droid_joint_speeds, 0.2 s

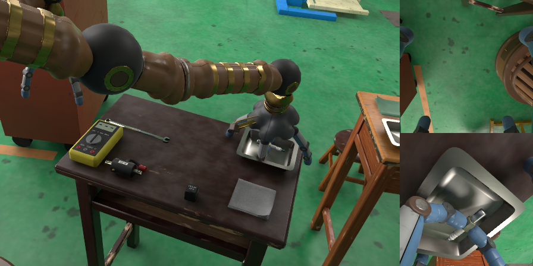R joints 7 55 8 24 4 -65 -39, 938 -325 769, 27 12 -96, 86 41 30, 10, tips 0 -13 161, 115 0 177, 0 16 163, -115 0 177. L joints -8 9 6 106 -1 -115 92, 588 216 805, 0 0 -100, 0 -100 0, 195, tips 0 110 179, 110 0 179, 0 -110 179, -110 0 179. Torso joints 408. Camera 211 -771 1460, 55 55 -63, 76 -65 10

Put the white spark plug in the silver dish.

[-0.01, -0.01, 0.00, 0.01, 0.00, -0.01, 0.00, 1.00, 0.000, 0.000, 0.000, 0.000, 0.000, 0.000, 0.000, 0.000, 0.000, 0.000, 0.000, 0.000, 0.00, 0.00, 0.00, 0.00, 0.00, 0.00, 0.00, 0.00, 0.000, 0.000, 0.000, 0.000, 0.000, 0.000, 0.000, 0.000, 0.000, 0.000, 0.000, 0.000, 0.000]
